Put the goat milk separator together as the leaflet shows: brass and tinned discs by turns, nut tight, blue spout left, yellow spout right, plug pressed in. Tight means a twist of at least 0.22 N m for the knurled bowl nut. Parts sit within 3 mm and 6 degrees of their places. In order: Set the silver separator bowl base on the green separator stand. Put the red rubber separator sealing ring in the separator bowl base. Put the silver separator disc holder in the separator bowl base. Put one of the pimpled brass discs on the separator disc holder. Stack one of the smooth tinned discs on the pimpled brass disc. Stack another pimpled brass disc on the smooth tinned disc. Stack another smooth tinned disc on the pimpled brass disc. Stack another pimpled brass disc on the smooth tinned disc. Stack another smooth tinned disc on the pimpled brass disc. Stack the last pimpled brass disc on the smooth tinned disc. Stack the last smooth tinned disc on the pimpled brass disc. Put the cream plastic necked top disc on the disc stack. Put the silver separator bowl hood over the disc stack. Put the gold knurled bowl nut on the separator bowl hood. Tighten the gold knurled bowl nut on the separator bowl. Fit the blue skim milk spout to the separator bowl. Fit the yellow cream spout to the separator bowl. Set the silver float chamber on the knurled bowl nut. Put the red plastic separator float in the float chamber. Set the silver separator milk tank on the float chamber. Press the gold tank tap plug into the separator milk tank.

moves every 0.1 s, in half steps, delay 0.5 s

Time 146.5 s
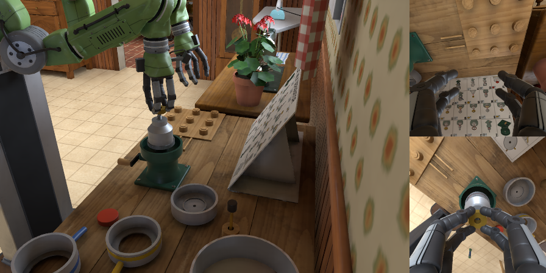C528 R471587451500600500546500411007t519489645i518512645m482512646r482488645e398547442 L494590520531594485543500590070t519543646i518457646m482457646r482542646e403560526

R494510500
R496514498
R494512497
R496508498
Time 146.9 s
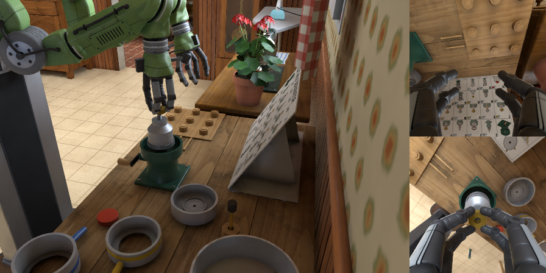C528 R471588451500600500546500411007t519489645i518512645m482512645r482488646e398548442 L494590520531594485543500590070t519543646i518457646m482457646r482542646e403560526

hold
R497500500
hold
hold
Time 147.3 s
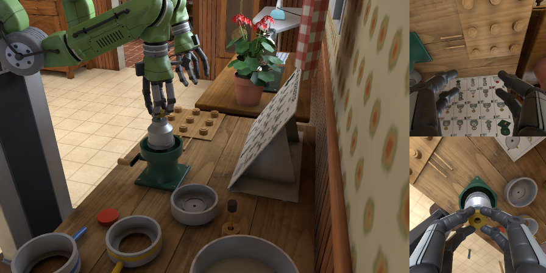C528 R471591451500600500547500412007t519489645i518512645m482512645r482488646e397548442 L494590520531594485543500590070t519543646i518457646m482457646r482542646e403560526

hold
hold
R496498498
R496496498
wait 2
R496498498500528500500t499507497i500490496m500489496r500512495
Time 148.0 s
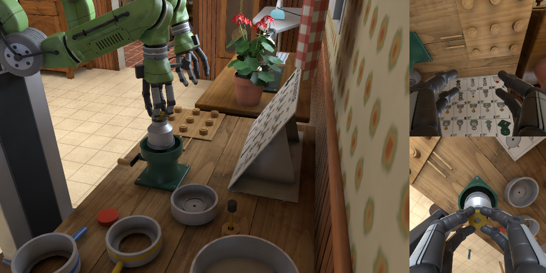C528 R471591451500600500547500412007t519489645i518512645m482512645r482488646e397548442 L494590520531594485543500590070t519543646i518457646m482457646r482542646e403560526

R496498498500562500500i500488495m500488495r500513494
R496498498500588500500t499508497
R496498498499602499500r500513494
R496496498499610499500
R497496500500612500500
R497498500500612500500
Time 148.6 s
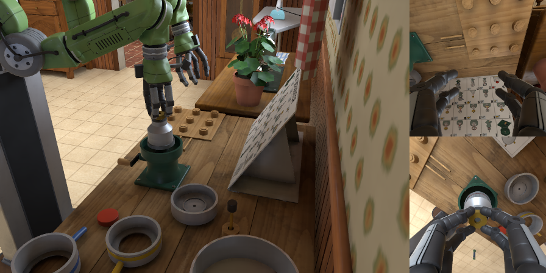C528 R470591451500600500527500404007t519489645i518511645m482512645r482488645e396549442 L494590520531594485543500590070t519543646i518457646m482457646r482542646e403560526

R497498500500612500500
R496496498500612500500
R496498498500614500500
R497498497500612500500
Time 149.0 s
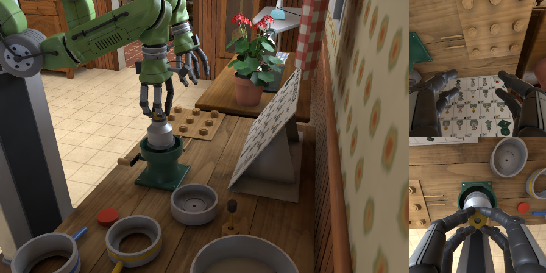C528 R470591451500600500443500418006t519489645i518511645m482512645r482488645e396549442 L494590520531594485543500590070t519543646i518457646m482457646r482542646e403560526

R497498500500612500500
R497498500500612500500
R496498498500612500500
R496498498500612500500
